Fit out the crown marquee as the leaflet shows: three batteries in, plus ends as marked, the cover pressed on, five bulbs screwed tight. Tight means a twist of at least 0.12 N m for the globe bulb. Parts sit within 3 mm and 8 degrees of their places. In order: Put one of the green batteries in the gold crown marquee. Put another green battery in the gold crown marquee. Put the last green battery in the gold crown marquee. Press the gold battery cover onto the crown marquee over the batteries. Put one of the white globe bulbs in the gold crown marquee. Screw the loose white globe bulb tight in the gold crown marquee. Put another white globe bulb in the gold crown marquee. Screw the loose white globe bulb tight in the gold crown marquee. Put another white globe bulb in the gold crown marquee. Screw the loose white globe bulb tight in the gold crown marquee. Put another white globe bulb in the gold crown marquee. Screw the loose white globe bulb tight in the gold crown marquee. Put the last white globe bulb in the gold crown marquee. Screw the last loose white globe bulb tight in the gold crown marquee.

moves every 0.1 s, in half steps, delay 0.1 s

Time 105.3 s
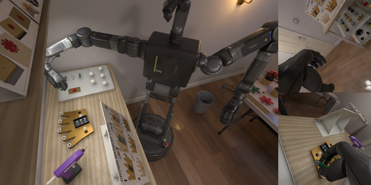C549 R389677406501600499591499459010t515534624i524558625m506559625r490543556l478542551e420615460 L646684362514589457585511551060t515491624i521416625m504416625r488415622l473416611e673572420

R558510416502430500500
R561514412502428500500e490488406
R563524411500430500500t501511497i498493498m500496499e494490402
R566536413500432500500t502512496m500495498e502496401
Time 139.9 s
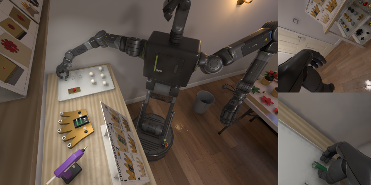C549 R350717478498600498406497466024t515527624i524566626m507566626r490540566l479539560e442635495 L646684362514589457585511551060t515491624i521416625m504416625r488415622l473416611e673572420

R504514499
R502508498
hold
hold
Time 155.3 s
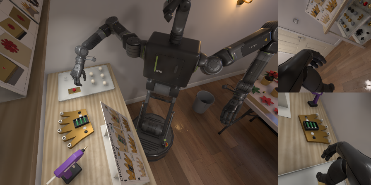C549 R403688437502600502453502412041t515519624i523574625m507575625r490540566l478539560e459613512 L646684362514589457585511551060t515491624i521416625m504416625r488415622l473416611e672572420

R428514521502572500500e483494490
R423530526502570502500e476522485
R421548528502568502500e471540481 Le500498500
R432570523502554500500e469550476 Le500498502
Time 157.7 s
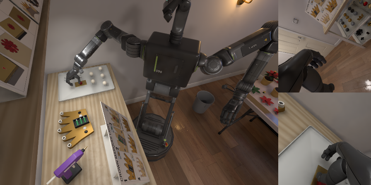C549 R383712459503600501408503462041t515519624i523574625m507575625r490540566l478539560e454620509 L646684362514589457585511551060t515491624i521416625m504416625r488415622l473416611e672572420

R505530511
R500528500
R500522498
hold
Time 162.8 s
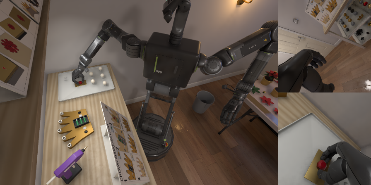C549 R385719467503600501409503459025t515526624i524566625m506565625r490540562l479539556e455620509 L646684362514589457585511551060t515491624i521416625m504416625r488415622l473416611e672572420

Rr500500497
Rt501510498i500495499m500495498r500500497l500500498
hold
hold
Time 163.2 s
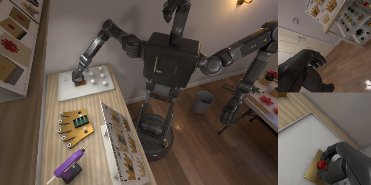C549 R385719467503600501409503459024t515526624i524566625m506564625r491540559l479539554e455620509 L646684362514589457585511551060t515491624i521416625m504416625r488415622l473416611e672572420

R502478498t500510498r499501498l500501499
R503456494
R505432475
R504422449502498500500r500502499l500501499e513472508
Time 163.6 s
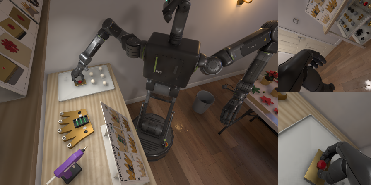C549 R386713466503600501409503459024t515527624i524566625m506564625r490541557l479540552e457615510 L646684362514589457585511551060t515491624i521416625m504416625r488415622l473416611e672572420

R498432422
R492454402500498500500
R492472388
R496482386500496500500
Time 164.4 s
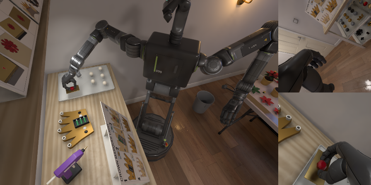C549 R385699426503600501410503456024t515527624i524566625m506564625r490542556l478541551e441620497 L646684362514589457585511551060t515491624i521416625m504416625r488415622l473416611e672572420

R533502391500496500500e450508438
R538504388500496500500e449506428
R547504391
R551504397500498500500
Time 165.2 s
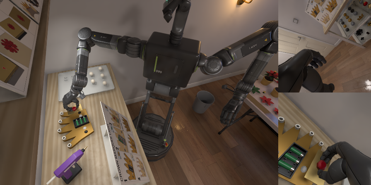C549 R404702383503600501412503452024t515527624i524566625m506564625r490542556l478542551e421618462 L646684362514589457585511551060t515491624i521416625m504416625r488415622l473416611e672572420

R548512435e487502427
R532506454t501511498m500494498
R515504478t501510498m500495498
hold
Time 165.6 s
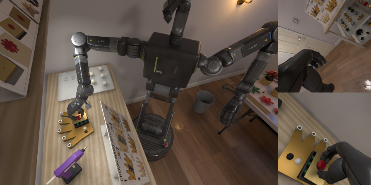C549 R413705371503600502412503452024t516527625i524566625m507564625r490543556l478542551e418618451 L646684361514589457585511551060t515491624i521416625m504416625r488415622l473416611e672572420

hold
hold
hold
hold
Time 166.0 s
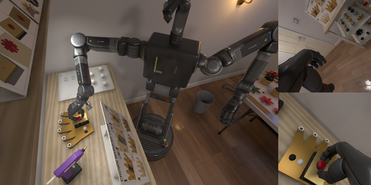C549 R413705371503600501412503452024t516527625i524566625m507564625r490543556l478542551e418618451 L646684362514589457585511551060t515491624i521416625m504416625r488415622l473416611e672572420

hold
R498498498
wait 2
R499500496
hold
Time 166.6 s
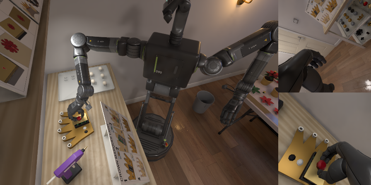C549 R412705371503600501412503452024t516527625i524566625m507564625r490543556l478542551e418618451 L646684362514589457585511551060t515491624i521416625m504416625r488415622l473416611e672572420

hold
R502500498
R504504499500498500500
R506506499
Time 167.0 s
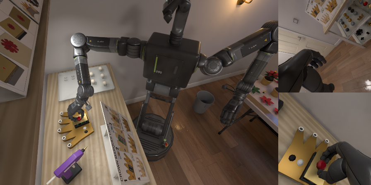C549 R413705371503600501413503451024t516527625i524566625m507564625r490543556l478542551e418618450 L646684362514589457585511551060t515491624i521416625m504416625r488415622l473416611e672572420

R504510499500498500500
R504510498500498500500
R502512498
R499510496
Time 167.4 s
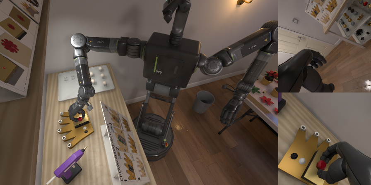C549 R413708371503600501413503450024t516527625i524566625m507564625r490543556l478542551e418618449 L646684362514589457585511551060t515491624i521416625m504416625r488415622l473416611e672572420

R498510496
R500510498
R502512498
R502512498
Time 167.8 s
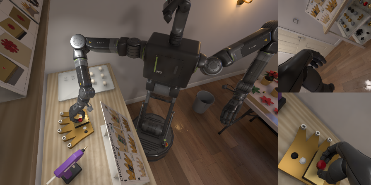C549 R413710371503600501413503450024t516527625i524566625m507564625r490543556l478542551e418619448 L646684362514589457585511551060t515491624i521416625m504416625r488415622l473416611e672572420

R500512498
R498514498t500512497i499494498m500494498
R500500498t500514496i499493498
Rt501515496
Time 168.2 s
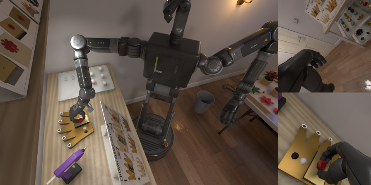C549 R413710371503600501413503450023t515526624i524565625m507563625r490543556l478542551e418619448 L646685362514589457585511551060t515491624i521416625m504416625r488415622l473416611e672572420

hold
hold
hold
R500500500
Rt500510498i499495499m500496498r500501499
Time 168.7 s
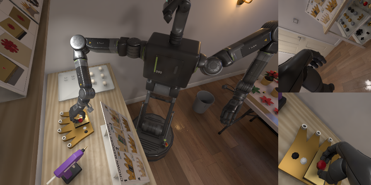C549 R413710371503600501413503450024t515526624i524565625m507564625r490543556l478542550e418619448 L646684362514589457585511551060t515491624i521416625m504416625r488415622l473416611e672572420

R500502500
R498504500
R500506500t501511498
R500508500t501513497m499495498
Rt501514496i499494498m499494498
R500510500t501515496i499493498
hold
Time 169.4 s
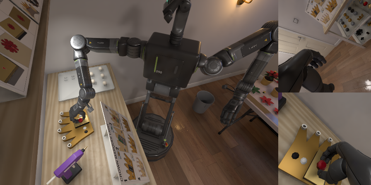C549 R413710371502600501413502450023t515527624i523565625m506564625r490543555l478542550e418619448 L646685362514589457585511551060t515491624i521416625m504416625r488415622l473416611e672572420

Rm500494498
hold
R498510500
hold
R500508500
R500506500
R500504500
R500502500
R500500500
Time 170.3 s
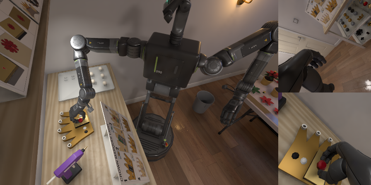C549 R413710371503600501413503450023t515527624i524565625m506564625r490543555l478542550e418619448 L646684362514589457585511551060t515491624i521416625m504416625r488415622l473416611e672572420

R500498500
R500496500
R502494500t501510498i499495499m500496499
R502494498
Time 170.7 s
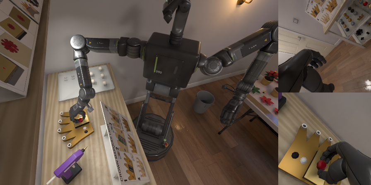C549 R414709371503600501413503450023t515527624i524566625m506564625r490543555l478542550e418619448 L646684362514589457585511551060t515491624i521416625m504416625r488415622l473416611e672572420

hold
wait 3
R500498498
R499498496
R498496496
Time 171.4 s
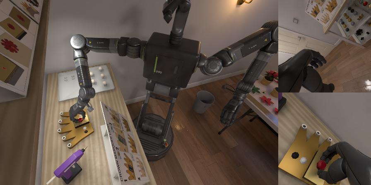C549 R414709371503600501413503450024t515527624i523566625m506564625r490543555l478542550e418619448 L646684362514589457585511551060t515491624i521416625m504416625r488415622l473416611e672572420

hold
R498498500
R500498500
hold
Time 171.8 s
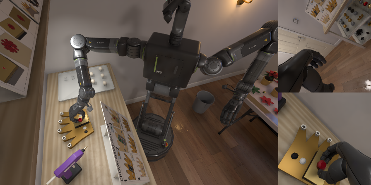C549 R413709371503600501413503450024t515527624i523566625m506564625r490543555l478542550e418619449 L646684362514589457585511551060t515491624i521416625m504416625r488415622l473416611e672572420

R502498498
hold
R500498498
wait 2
R500492498
R500484498
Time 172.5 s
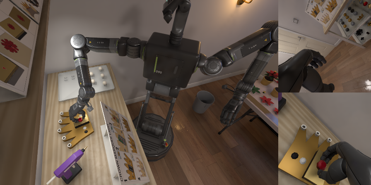C549 R413708371503600501413503450024t515527624i523566625m506564625r490543555l478542550e418619449 L646684362514589457585511551060t515491624i521416625m504416625r488415622l473416611e672572420

R498480498
R498482496
R498490496
hold
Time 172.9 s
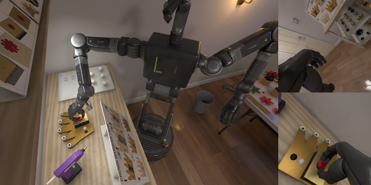C549 R413705371503600501413503450024t515527624i523566625m506564625r490543555l478542550e418618451 L646684362514589457585511551060t515491624i521416625m504416625r488415622l473416611e672572420

R500498498
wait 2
R500502498
R500506500
R500508500
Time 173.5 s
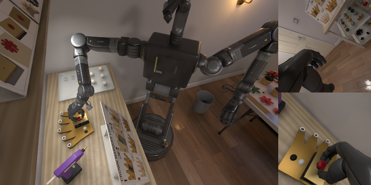C549 R413705371503600501413503450024t515527624i523566625m506564625r490543555l478542550e418618451 L646684362514589457585511551060t515491624i521416625m504416625r488415622l473416611e672572420

R502510500
R502510500500498500500
R500512500
R500510500
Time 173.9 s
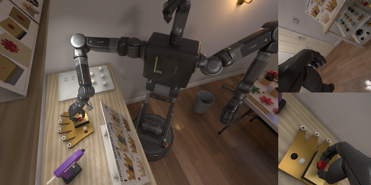C549 R413707371503600501414503450024t515527624i523566625m506564625r490543555l478542550e418619450 L646684362514589457585511551060t515491624i521416625m504416625r488415622l473416611e672572420

R502510498
R501510496
R499512496
R500512498
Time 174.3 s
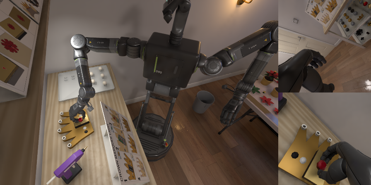C549 R413709371503600501414503450024t515527624i523566625m506564625r490543555l478542550e418619449 L646684362514589457585511551060t515491624i521416625m504416625r488415622l473416611e672572420

R500512498
hold
R500500498t501513497i499494499m500495498
hold
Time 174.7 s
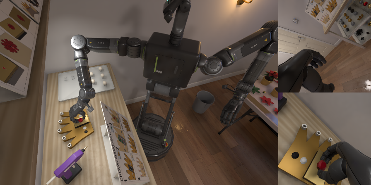C549 R413710371503600501414503450024t515526624i523565625m506564625r490543555l478542550e418620448 L646685362514589457585511551060t515491624i521416625m504416625r488415622l473416611e672572420

Ri499493498
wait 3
Rt501510498i499495499m500496499
R500502500t501512497
R500504500t501514496i499494498m500495498
R500506500t501515496i499493498m500494497
R500508500
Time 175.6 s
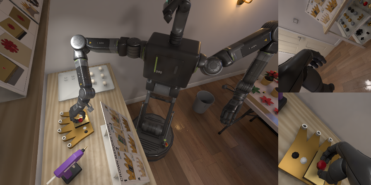C549 R413710371503600501414503449023t515527624i523565625m506564625r490543555l478542550e418620448 L646684362514589457585511551060t515491624i521416625m504416625r488415622l473416611e672572420

R500510500m500494498
R500512500
hold
hold
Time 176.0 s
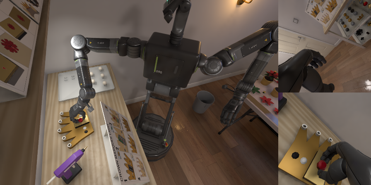C549 R413710371502600500414502450023t515526624i523565625m506563625r490543555l478542550e418620448 L646685362514589457585511551060t515491624i521416625m504416625r488415622l473416611e672572420

R500510500
R500508500
R500506500
R500504500
R500502502
R500500502
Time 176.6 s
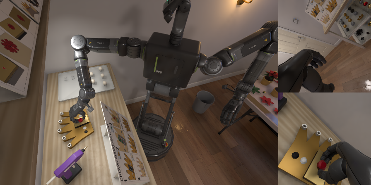C549 R413710371503600501414503450023t515527624i523565625m506564625r490543555l478542550e418620448 L646684361514589457585511551060t515491624i521416625m504416625r488415622l473416611e672572420

R500498500502500500500
R500496500
R500494498t501510498i499495499m500496499
hold
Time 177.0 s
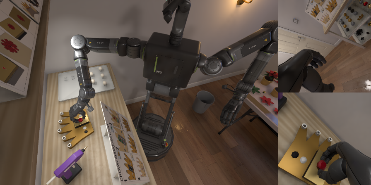C549 R413709371503600501414503450023t515527624i523566625m506564625r490543555l478542550e418620449 L646684362514589457585511551060t515491624i521416625m504416625r488415622l473416611e672572420

hold
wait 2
R500498498
R500496498
R500496498
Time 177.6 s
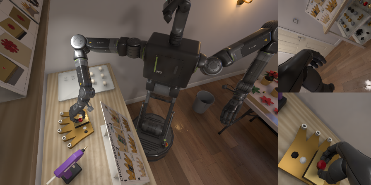C549 R413709371503600502414503450024t515527624i523566625m506564625r490543555l478542550e418619449 L646684362514589457585511551060t515491624i521416625m504416625r488415622l473416611e672572420

R500500498t501511497i499493498m500494498
Rt500510498i499494499m500495498
hold
hold
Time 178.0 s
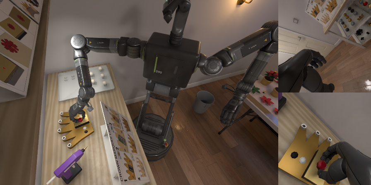C549 R413709371503600501414503450024t515526625i523566626m506564625r490543555l478542550e418619449 L646684362514589457585511551060t515491624i521416625m504416625r488415622l473416611e672572420

Ri499494498
hold
R502498498
hold
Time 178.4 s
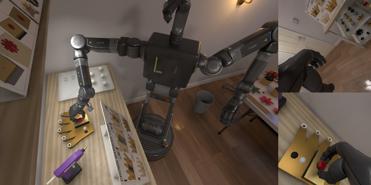C549 R413709371503600501414503450024t515526625i523566625m506564625r490543555l478542550e418619449 L646684362514589457585511551060t515491624i521416625m504416625r488415622l473416611e672572420

R502496498
hold
R502496500
hold
